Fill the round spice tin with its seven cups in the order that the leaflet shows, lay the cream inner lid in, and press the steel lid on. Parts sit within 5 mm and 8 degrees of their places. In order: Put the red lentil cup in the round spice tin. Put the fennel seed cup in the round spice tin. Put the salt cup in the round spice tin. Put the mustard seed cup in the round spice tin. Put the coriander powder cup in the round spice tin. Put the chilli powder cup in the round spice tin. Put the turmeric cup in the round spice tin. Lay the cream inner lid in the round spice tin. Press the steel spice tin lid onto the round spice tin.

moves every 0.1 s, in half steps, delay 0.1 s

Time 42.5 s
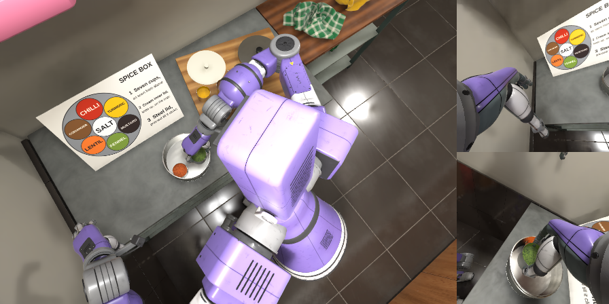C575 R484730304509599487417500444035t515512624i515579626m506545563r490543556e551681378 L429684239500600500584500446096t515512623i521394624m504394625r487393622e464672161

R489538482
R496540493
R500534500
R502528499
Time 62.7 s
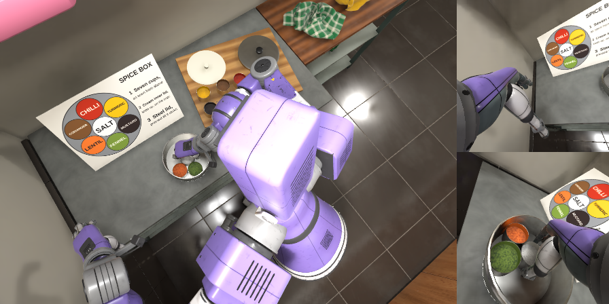C575 R471755310499600500400499498041t515508624i515585625m506543573r490540565e543699370 L429684239500600500584500446096t515512623i521394624m504394625r487393622e464673161

R500498500
R500494500
R500488500
R500476500
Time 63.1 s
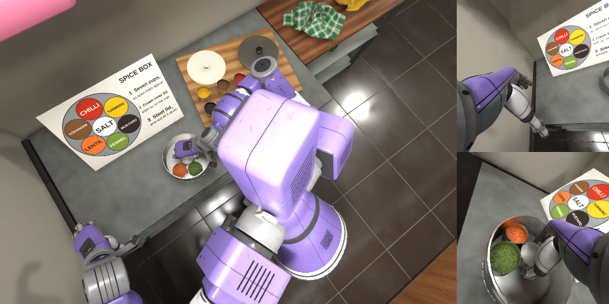C575 R471754310499600500400499498041t515508624i515585625m506543574r490540566e542698370 L429684239500600500584500446096t515512623i521394624m504394625r487393622e464673161

R500466500
R500454500
R501446504502504499500
R507442519504510499500
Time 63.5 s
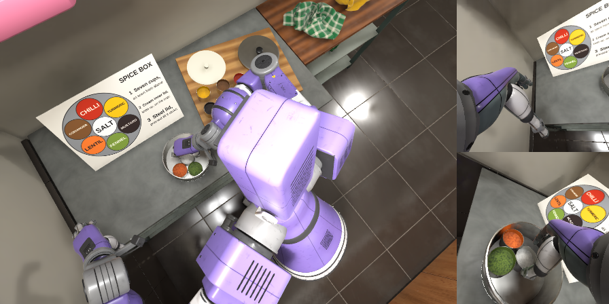C575 R471746310499600500400499498041t515508624i515585625m506543574r490540566e542695371 L429684239500600500584500446096t515512623i521394624m504394625r487393622e464673161

R516450537506516498500e511460516
R526472559507522496500e530468519
R533490574509524495500
R537500581510522497500
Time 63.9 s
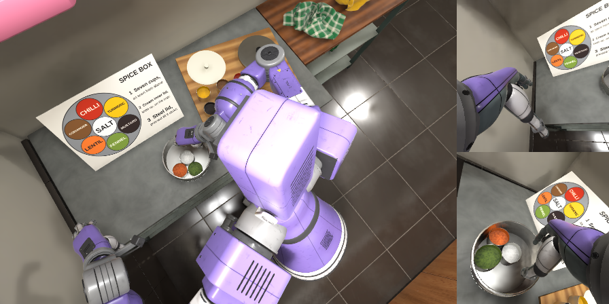C575 R476738321501600505401501513041t515508624i515585625m506543574r490540566e547688375 L429684239500600500584500445096t515512623i521394624m504394625r487393622e464673161

R535502584510522497500
R535504582510522497500
R535502584510524497500
R537502581509524495500
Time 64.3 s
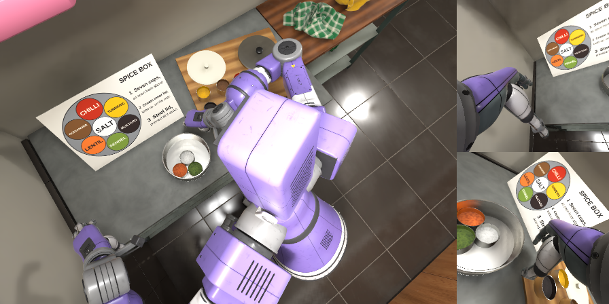C575 R484739339504599511404501529041t515508624i515585625m506543574r490540566e561685378 L429684239500600500584500446096t515512623i521394624m504394625r487393622e464673161

R537502581509524495500
R536502579508522498500
R532502572508520498500
R530506564508516498500
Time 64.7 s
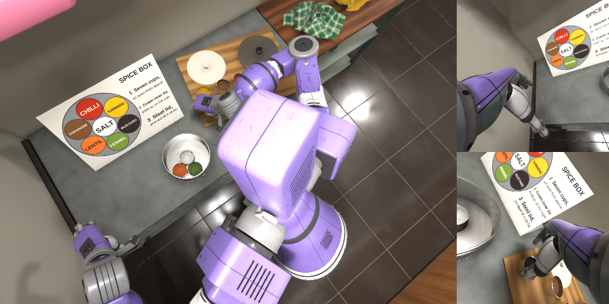C575 R490739354508599515409501542041t515508624i515585625m506543574r490540566e570682379 L429684239500600500584500446096t515512623i521394624m504394625r487393622e464673161

R522514552506512498500
R514524529504508499500
R505530511
R501524502500500500500
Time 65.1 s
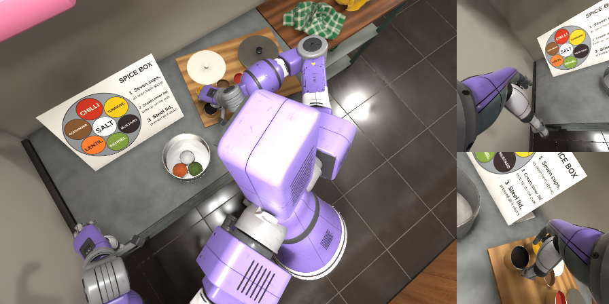C575 R495742363510598518413500549041t515508624i515585625m506543574r490540566e577681378 L429684239500600500584500446096t515512623i521394624m504394625r487393622e464673161

R501518502
hold
hold
hold
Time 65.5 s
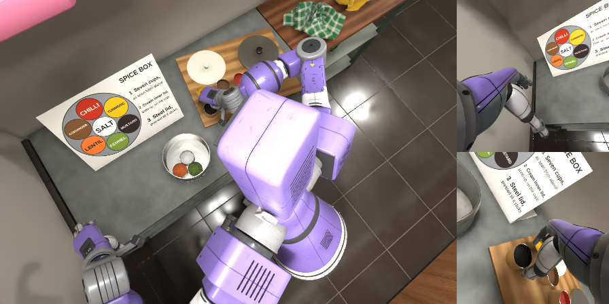C575 R495745363510598518413500549041t515508624i515585625m506543574r490540566e577683378 L429684239500600500584500446096t515512623i521394624m504394625r487393622e464673161

R499500498t500497500i501503500
R499504498t500496500i501504500
R499508498i500503500
R502510499
R502512499e498498501
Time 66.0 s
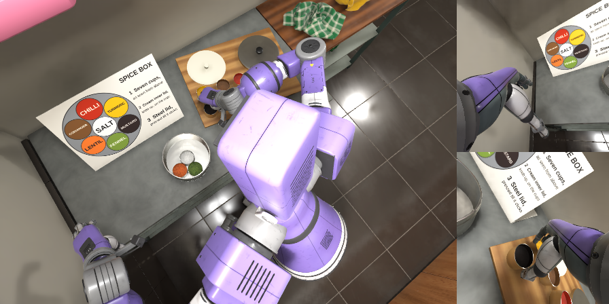C575 R495746363510598518413500549046t515505624i515589625m506543574r490540566e576683378 L429684239500600500584500446096t515512623i521394624m504394625r487393622e464673161

R502512499
R500512500
R500512500
R500512500
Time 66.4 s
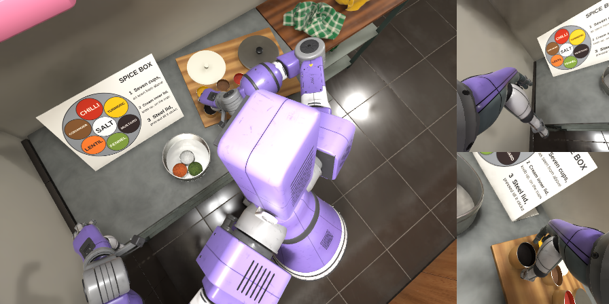C575 R495749363510598518413500549047t515504624i515589625m506543574r490540566e576683378 L429684239500600500584500446096t515512623i521394624m504394625r487393622e464673161

R500512500
R500512500
R500512500
R500512500
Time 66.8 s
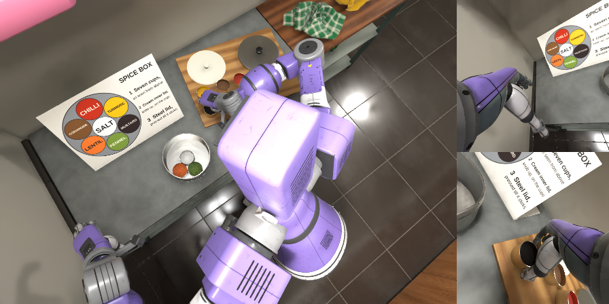C575 R495751363510598518413500549047t515504624i515589625m506543574r490540566e576684378 L429684239500600500584500446096t515512623i521394624m504394625r487393622e464673161

R500510500
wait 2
Rt500501500i500498500
Rt500505500i500494500
hold
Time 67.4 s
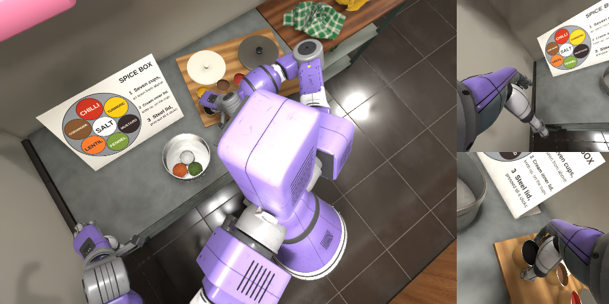C575 R495753363510598518413500549046t515505624i515588625m506543574r490540566e575685378 L429684239500600500584500446096t515512623i521394624m504394625r487393622e464673161

Rt500505500i500494500
Rt500504500i500494500
Rt500504500i500494500
Rt500504500i500495500
